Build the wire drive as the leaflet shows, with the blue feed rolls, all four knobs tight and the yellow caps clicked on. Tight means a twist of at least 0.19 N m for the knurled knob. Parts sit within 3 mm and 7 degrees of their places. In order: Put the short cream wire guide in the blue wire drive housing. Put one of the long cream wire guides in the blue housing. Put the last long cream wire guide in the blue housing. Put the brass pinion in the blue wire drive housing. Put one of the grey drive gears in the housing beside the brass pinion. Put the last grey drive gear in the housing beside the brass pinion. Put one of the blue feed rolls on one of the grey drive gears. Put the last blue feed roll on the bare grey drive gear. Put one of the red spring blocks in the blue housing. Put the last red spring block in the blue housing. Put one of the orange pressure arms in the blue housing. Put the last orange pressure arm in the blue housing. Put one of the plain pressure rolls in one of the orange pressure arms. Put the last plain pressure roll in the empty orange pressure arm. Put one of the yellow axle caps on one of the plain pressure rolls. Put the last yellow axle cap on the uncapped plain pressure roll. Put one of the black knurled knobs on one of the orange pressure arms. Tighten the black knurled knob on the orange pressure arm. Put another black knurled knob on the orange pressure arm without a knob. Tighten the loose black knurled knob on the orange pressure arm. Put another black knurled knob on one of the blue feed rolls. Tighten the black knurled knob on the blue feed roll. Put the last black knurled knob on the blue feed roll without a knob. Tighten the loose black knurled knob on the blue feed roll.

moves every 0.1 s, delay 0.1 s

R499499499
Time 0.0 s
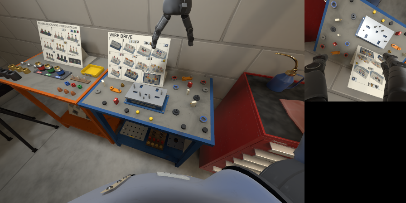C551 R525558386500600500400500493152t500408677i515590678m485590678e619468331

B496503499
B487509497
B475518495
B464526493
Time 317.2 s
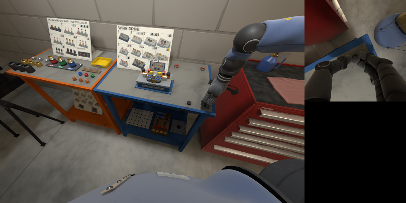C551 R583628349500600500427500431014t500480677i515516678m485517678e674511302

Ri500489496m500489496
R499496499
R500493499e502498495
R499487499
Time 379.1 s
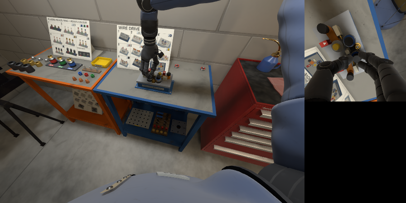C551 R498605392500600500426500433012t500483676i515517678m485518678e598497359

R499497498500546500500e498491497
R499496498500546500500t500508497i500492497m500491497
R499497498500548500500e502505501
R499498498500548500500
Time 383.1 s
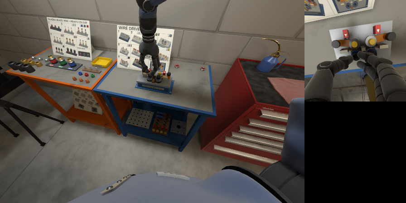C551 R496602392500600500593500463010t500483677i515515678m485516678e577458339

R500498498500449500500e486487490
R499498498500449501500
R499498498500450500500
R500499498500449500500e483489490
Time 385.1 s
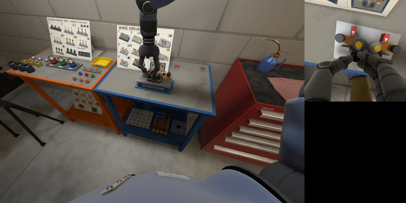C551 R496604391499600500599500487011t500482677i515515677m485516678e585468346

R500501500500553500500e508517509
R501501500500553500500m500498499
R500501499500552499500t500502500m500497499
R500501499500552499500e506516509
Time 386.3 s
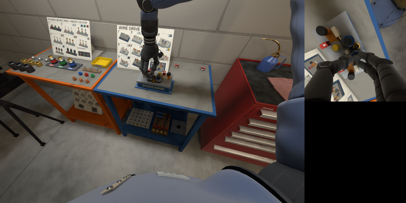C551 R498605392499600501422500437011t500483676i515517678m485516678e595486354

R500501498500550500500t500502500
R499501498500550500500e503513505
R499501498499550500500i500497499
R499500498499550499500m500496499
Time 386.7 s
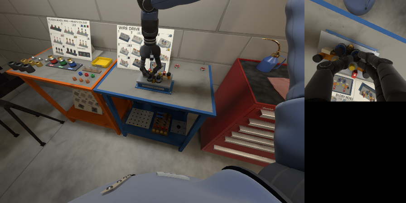C551 R498605391499600501400499504011t500483677i515517679m485516678e597491356

R499501498500550499500m500496499e501513506
R499501498500550499500
R498501498500549500500m500496499e500504502
R498501498500547500500i500497499e494482493
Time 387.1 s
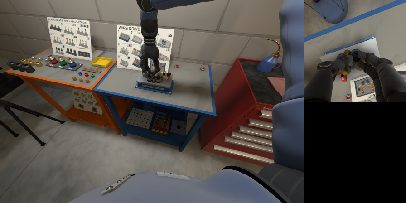C551 R498605391500600500427500569010t500483677i515516678m485516678e598496358

R499499498500541500500e492476491
R499495498500531500500t500503499
R499493499500520500500
R500494500500510500500
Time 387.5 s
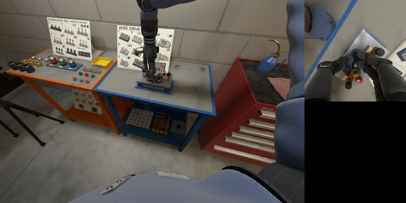C551 R497604390500600500472500596007t500484677i515515678m485514678e597489356

Rt500499500m500500499
R498498498m500503500
Ri500499500m500503501
Rt500499500
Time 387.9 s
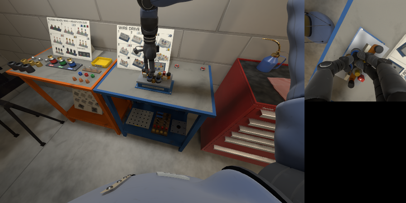C551 R497603390500600500477500597007t500484676i515514678m485514677e597489356

Ri500500499
R500498499500490500500e498496498
R500496499500476500500
R500496499501464500500i500501500
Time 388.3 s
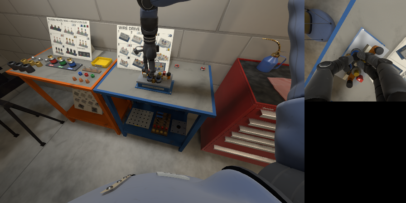C551 R497603390500600500472500596009t500483676i515514677m485515678e596488355

R500498499501455500500i500501501e497491496
R500499499500451500500
R500498500500451500500e495489495
R500499501500451500500
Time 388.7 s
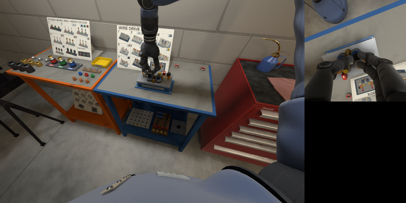C551 R498602391500600500416500555009t500483676i515515678m485515678e595484353

R499499500500451500500e494489495
R499498500500452500500
R499498500500451500500e493489495
R499499500501450500500
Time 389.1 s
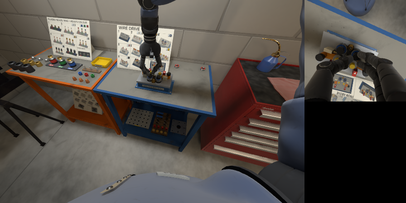C551 R498602391500600500401500486009t500483676i515515678m485515678e593478351

R498499500501449500500e492488495
R497499500500449500500
R497498500500449500500e490488494
R498499500500450500500
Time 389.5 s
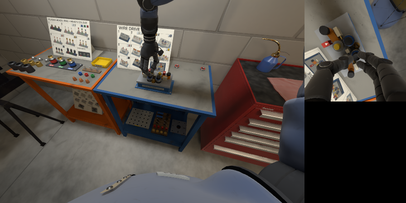C551 R497602392500600500430500429009t500483676i515515678m485515678e590473348

R498498500501450500500e490488493
R498498500501449500500
R497499498500449500500e489487493
R497499498500449500500
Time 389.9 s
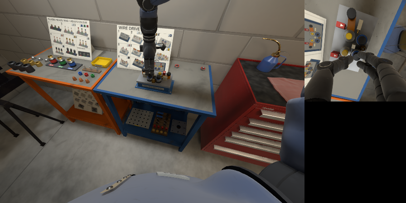C551 R497602392500600500506500400009t500483676i515515678m485515678e585467345

R498498498500450500500e489487492
R499498498500450500500
R498498497500449500500e488487492
R498499497500449500500
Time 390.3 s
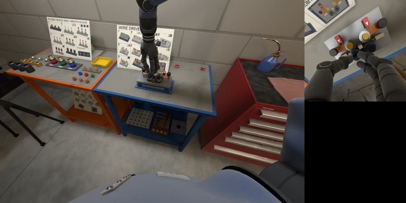C551 R496602392500600500572500431009t500483676i515515678m485515678e580461341

R498498498500449500500e487487491
R499499498500449501500
R499498498500450501500e486488490
R499498497500450500500
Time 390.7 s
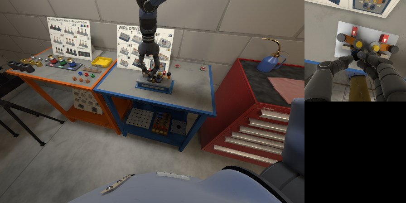C551 R496602391500600499600500498009t500483676i515515678m485515678e575455337

R499498497501449500500
R500499498500449500500
R501499498500450500500e484489491
R501499498500450500500
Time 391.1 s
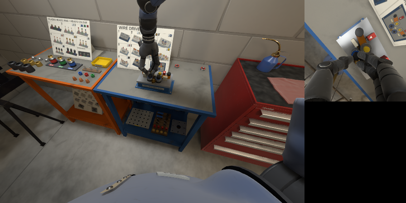C551 R496602391500600499575500566009t500483676i515515678m485515678e568449332

R501500498500455500500e499501502
R500503499500465500500e518515515
R500506499500485501500e525523521
R499508499500505500500e525527523
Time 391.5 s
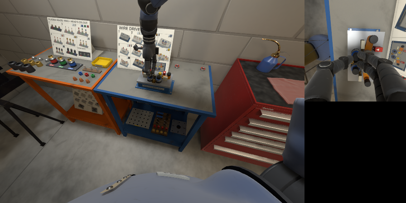C551 R497603391500600500526500597009t500483676i515515678m485515678e568449332

R498504498500524500500e524528523
R497501498500537499500e519523518
R497501498500545499500
R497501499500550500500
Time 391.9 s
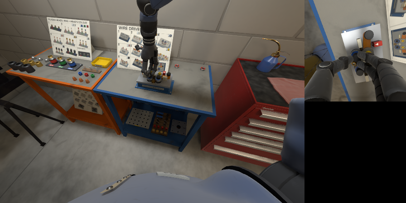C551 R496604390500600500560500580010t500483676i515515678m485516678e577458340

R497501500500552500500e511517512
R498501500500552500500
R498501500500552500500m500498499
R499501500500552500500t500500501e509517512
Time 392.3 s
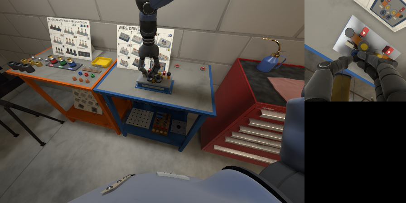C551 R496604391500600500598500518010t500483676i515515678m485517678e582464344

R499500501500552500500
R499501500500552500500
R499501500500552500500m500498499e508518510
R500501500500552500500
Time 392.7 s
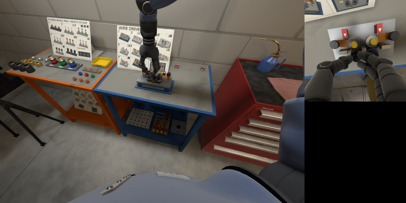C551 R496605392499600500584501446011t500482677i515515678m485517678e587471348

R500501500499552500500e506516509
R500501500499552500500m500497500
R500502500500552499500t500501499
R500502500500552499500e506517508
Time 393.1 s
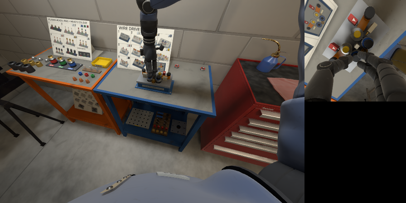C551 R497605392499600500525500403011t500482677i515515678m485516678e591477351

R500502499500552500500t500502499
R500501499500552500500e507515507
R500501499500551499500
R500501499500550499500m500496499
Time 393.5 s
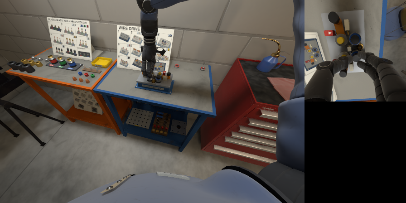C551 R497605392499600500461500408011t500482677i515516678m485516678e594483353

R500501498500550500500e505515506
R500501498500550500500
R500501498500550500500e504513505
R499501498500550499500
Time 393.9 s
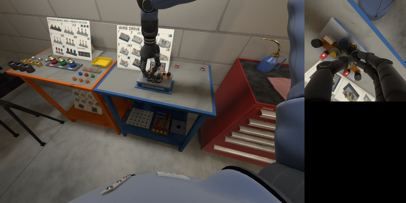C551 R498605392499600500406499465010t500483677i515516678m485516678e596488356

R499501497500550499500
R499501498500550500500e502514506
R499501498500550500500t500502499
R499501497500550500500e501512505
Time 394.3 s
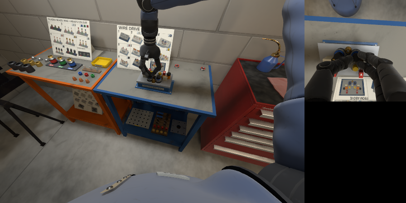C551 R498605391500600500407500536010t500482677i515516678m485515678e598493357

R498501497500549499500t500503499i500499501e500507503
R498500497500547499500e494487496
R498499497500543500500e492476491
R498496497500533500500i500499500m500497499
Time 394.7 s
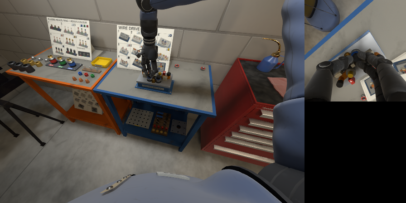C551 R497605390500600500451500587010t500483677i515516679m485515678e597493357

R499494498500522500500e500496498
R499495499500511500500t500501500i500499499m500497498
R499497499500504500500t500499500
R498498498t500498501i500500499m500501500
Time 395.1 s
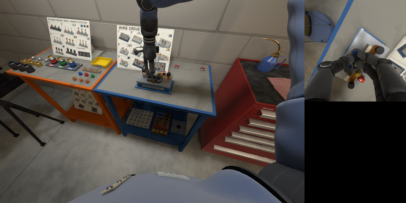C551 R497603390500600500476500597007t500485676i515516679m485513677e596488355

hold
R498498499500498500500m500501501
R499497499500486500500m500501501
R499495499500472500500m500502501
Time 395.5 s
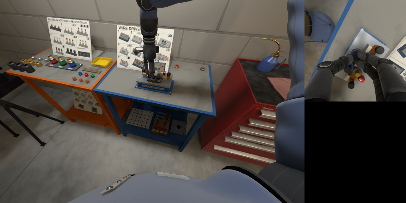C551 R497603390500600500474500596009t500483677i515516678m485514678e596488355

R500496499500461500500e498491495
R500498500500455500500m500501500e498488494
R500499500500453500500
R500498501500452500500e497491496
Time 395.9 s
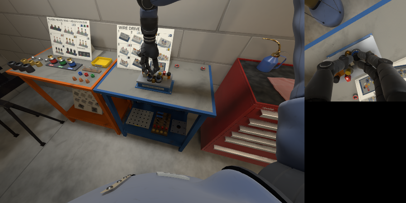C551 R497602390500600500431500572010t500483677i515516678m485516678e595484353

R500499501500451500500
R500499500500451500500e495489495
R500499500501451500500
R498498500501451500500e494488495
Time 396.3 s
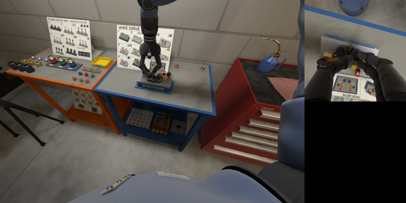C551 R498602391500600500400500500010t500483677i515516678m485516678e593479351

R498498500500450500500
R498498501500449500500e492488494
R499499501500449500500
R498498500500450500500e491487493
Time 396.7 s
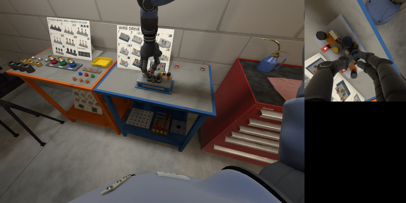C551 R498602392500600500426500433010t500483677i515516678m485516678e590474349

R498498499500450500500
R497499499501449500500
R497499499501449500500e490488494
R498500499500449500500
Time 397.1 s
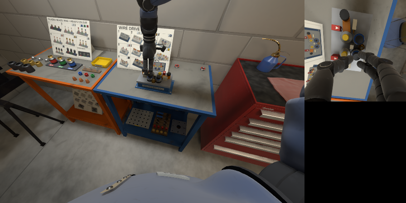C551 R497602392500600500482500402010t500483677i515516678m485516678e586468346

R497498498500449500500e488487492
R498499498500450500500
R498499497500450500500e488487492
R498499497500449500500
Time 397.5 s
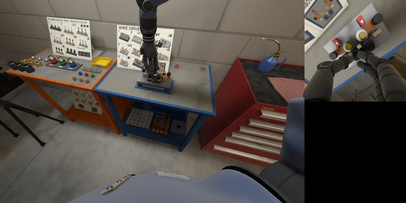C551 R496602392500600500561500421010t500483677i515516678m485516678e581462342

R498499497500449500500e487487491
R499498498500449500500
R499498498500449501500
R499498498500450501500e487488491
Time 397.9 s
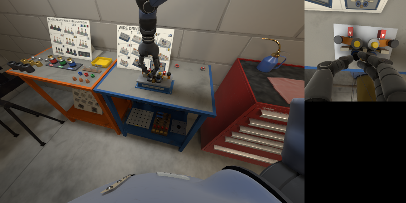C551 R496602391500600499599500484010t500483677i515516678m485516678e575456338

R499499497500450500500
R499498497500449500500
R499498498500449500500e485489491
R501499499500449500500
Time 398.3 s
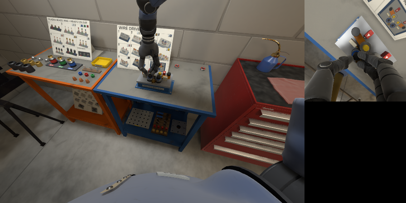C551 R496602391500600499588500547010t500483677i515516678m485516678e569450333

R500499498500451500500
R500501498500457501500e504504503
R501502498500468501500e521516515
R501506499500489500500e527524522
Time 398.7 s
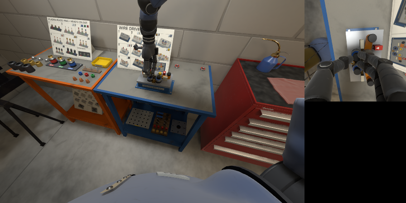C551 R497603391500600500537500593010t500483677i515516678m485516678e565447331

R500507499500510500500e526529525
R497505499500527500500e533538530
R497501499500539499500e529535526
R498501500500547499500m500499500
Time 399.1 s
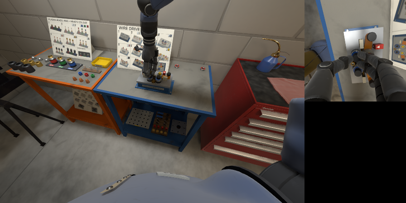C551 R497605390500600500543500590010t500483677i515515678m485516678e578458340

R497501501500550499500
R498501500500552500500t500501499
R498501500500552500500i500501501m500498500e509517511
R499501501500552500500
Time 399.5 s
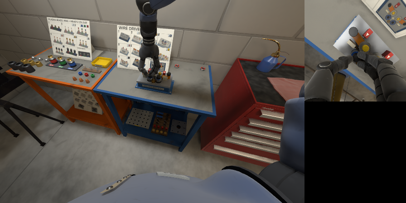C551 R496605391499600500595501532011t500482677i515515678m485517678e585468346

R498501500500553499500
R498501500500553499500t500502500m500498499e506517510
R499501501500552500500m500498499
R499500501500552500500m500497499e508516508
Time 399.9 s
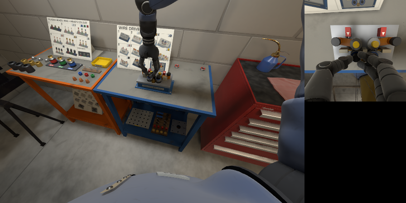C551 R496605392500600500591500458011t500482677i515516678m485517678e588474349

R500501500500553500500i500499500
R500500500500552499500
R500500500500551499500e506515508
R500501500500551500500t500502499m500496499
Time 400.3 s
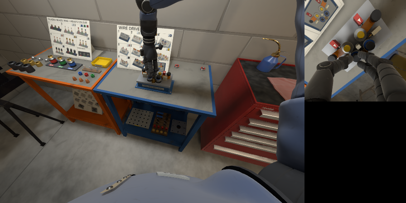C551 R497605392500600500538500408011t500483677i515516678m485517678e592480352

R500500499500550500500e506513506
R500501499500550500500i500498500
R500500498500550499500
R500500498500550499500m500496499e505514506
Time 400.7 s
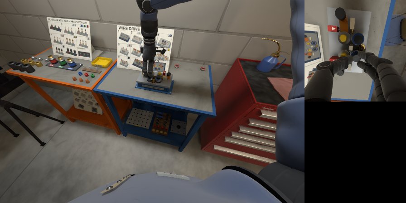C551 R497605392499600500467500406011t500483677i515516679m485516678e594485354

R500501499500550499500i500498499
R501501498500550500500m500495498e504513505
R500501498500550500500
R500501497500550500500
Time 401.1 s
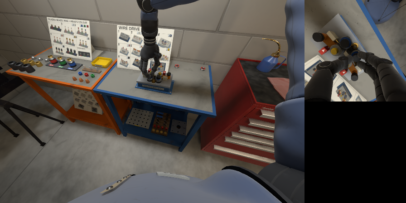C551 R498605392499600500413500451011t500483676i515516678m485516678e597490356

R500501497500550499500e502512505
R499501497500549499500t500503500e496495499
R498501497500546499500e491477492
R499498498500538500500e493480492
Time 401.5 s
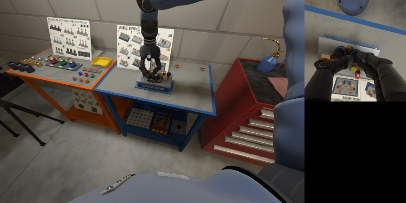C551 R497605391500600500402500519011t500482677i515515678m485517678e597492357

R500494499500527500500t500504499
R501493499500516500500m500494499
Rt500501499i500501500
Rt500498500
